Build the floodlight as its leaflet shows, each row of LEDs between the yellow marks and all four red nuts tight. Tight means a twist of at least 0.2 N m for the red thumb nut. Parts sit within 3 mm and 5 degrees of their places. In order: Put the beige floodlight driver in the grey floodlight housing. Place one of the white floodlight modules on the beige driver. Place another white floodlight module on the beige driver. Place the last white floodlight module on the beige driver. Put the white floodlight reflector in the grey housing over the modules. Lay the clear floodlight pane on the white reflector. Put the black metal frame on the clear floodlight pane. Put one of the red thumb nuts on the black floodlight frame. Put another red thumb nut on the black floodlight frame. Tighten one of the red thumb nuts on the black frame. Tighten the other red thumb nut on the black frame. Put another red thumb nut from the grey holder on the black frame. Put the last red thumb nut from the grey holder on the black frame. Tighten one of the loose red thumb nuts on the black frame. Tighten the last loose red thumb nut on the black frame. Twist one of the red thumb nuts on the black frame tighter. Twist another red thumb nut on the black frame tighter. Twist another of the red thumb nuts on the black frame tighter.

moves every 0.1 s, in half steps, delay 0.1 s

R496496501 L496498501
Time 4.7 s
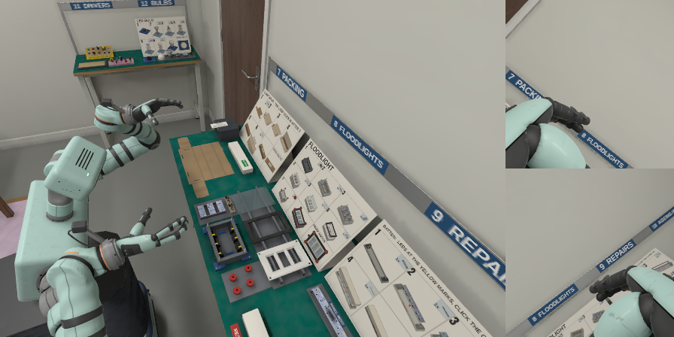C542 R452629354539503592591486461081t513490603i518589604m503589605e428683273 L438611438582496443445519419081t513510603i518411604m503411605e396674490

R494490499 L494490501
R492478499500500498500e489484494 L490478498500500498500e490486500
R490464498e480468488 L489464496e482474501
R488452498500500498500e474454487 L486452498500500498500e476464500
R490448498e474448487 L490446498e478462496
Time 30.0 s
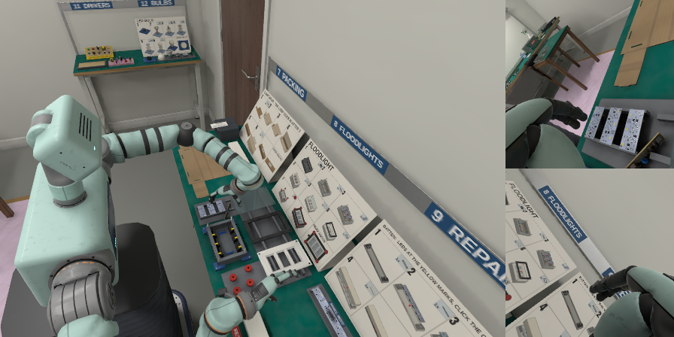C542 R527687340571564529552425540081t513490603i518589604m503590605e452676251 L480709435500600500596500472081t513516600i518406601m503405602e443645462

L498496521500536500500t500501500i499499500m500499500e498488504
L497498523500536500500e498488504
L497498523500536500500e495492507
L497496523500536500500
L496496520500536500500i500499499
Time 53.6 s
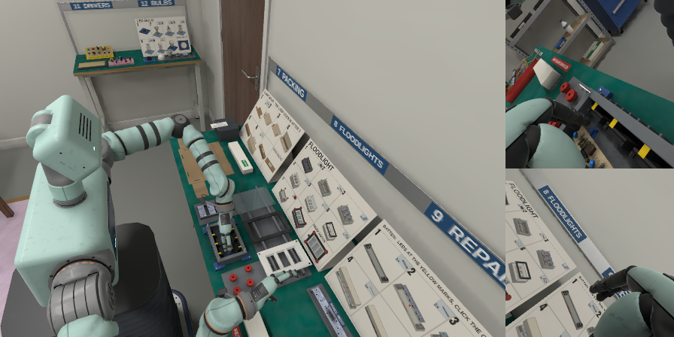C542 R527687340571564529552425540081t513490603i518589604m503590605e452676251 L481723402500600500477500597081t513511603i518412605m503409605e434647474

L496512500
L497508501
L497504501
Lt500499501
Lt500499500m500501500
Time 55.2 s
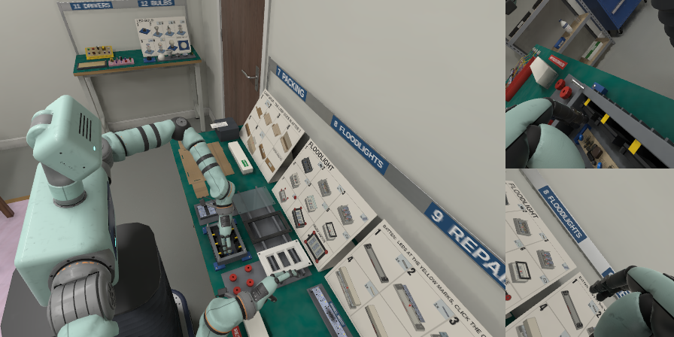C542 R527687340571564529552425540081t513490603i518589604m503590605e452676251 L480726402500600500477500597081t512516601i518409603m503405602e434649473

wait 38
L497496501
L497494501
L498484499
L498472499
L497468501
L496472500
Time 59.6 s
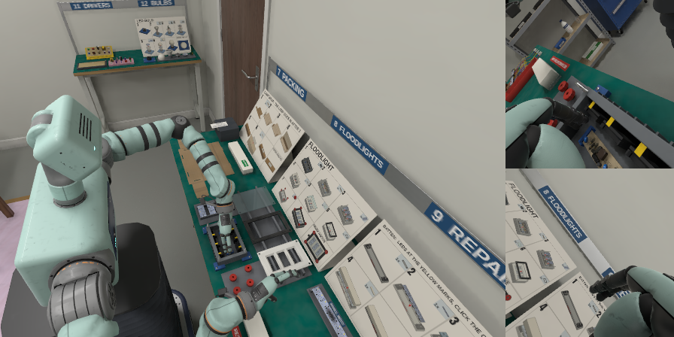C542 R527687340571564529552425540081t513490603i518589604m503590605e452676251 L481722402500600500477500597081t512516601i517409603m503405602e434646474

L497482501
hold
hold
hold
L497462501
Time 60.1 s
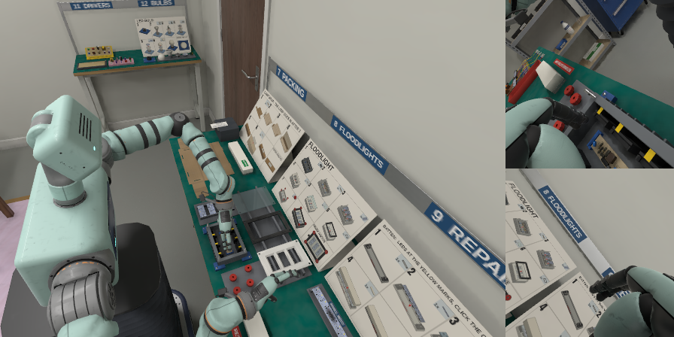C542 R527687340571564529552425540081t513490603i518589604m503590605e452676251 L481719402500600500477500597081t512516601i517409603m503405602e433645474

L494432504500504500500t500497502i501500500m500503502
L486448514500516500500t500496501i500502500m500501500
L479474524498530499500t500495502i500504502e485502515
L476490531498536499500t500495502i500501501m500504502
L473496532500536500500t500496502i500502501
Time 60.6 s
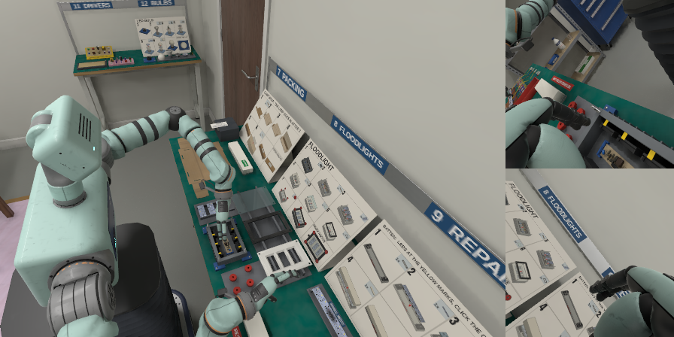C542 R527687340571564529552425540081t513490603i518589604m503590605e452676251 L477709406500600500496500600081t512512603i518413605m503407603e430642478

L473498532501536503500
L474498530501536503500t500496501i500504500m500506501
L474498530500538500500
L473498532500538500500t500495501i500504500m500507500
L475498533500536500500t500494500i500504500
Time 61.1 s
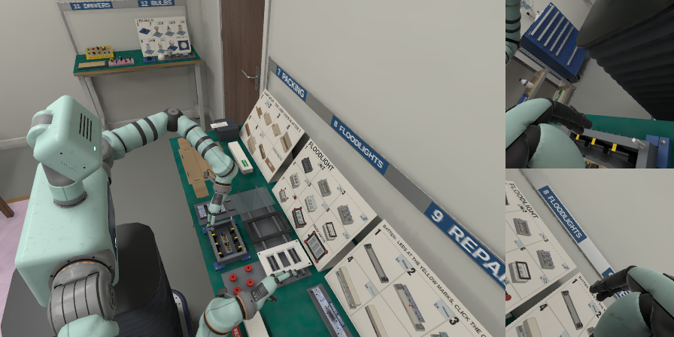C542 R527687340571564529552425540081t513490603i518589604m503590605e452676251 L470709415500600500532500595078t513506604i518418605m503415605e427645481

L475498533502536501500t500494500i500505500m500507500
L474498530502538501500i500504500
L474498530502538501500t500495500i500504500m500507500e500494500
L474498530502536501500t500495500i500505500e500492500
L474498530499536502500t500492500m500507500e500496500
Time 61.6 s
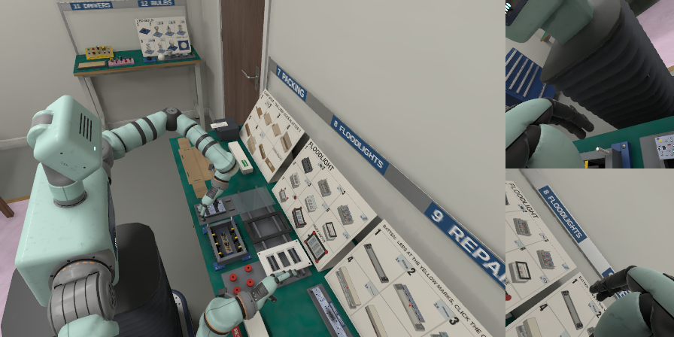C542 R527687340571564529552425540081t513490603i518589604m503590605e452676251 L464709424500600500563500578062t513498604i518424605m503424605e425644482

L473498532499536502500t500495500i500504500
L473498532502536501500t500493500i500507500m500507500
L474498530502536501500i500505500
L474500530502536501500t500493500i500506500m500505500
L474506530502536501500t500496500i500505500m500505500
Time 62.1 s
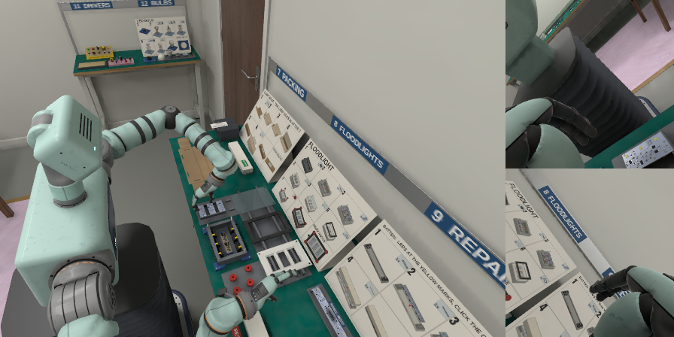C542 R527687340571564529552425540081t513490603i518589604m503590605e452676251 L457709433500600500586500551045t513490604i518432605m503432605e424643483

L478516528500532500500t500496500i500505500m500505500
L487540516500518500500t500496500i500505500m500505500
L493556506502506501500t500496500m500504500
L497536501t500501500i500501500m500501500
L498508499501500498500t500498500i500502500m500501500
